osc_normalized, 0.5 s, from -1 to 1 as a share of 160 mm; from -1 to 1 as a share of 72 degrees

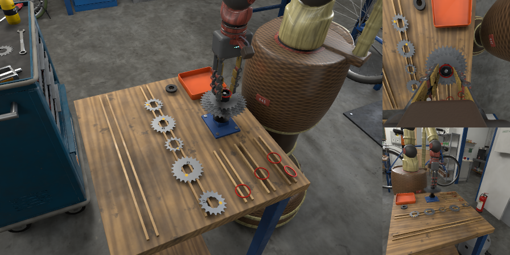R 439 -8 146, 0 0 -100, -93 37 0, 40. Base. Camera 1000 391 668, -51 -48 -71, -71 71 3

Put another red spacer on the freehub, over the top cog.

[-0.002, -0.001, -0.078, 0.000, 0.000, 0.000, 0.49, 0.000, 0.000, 0.000]
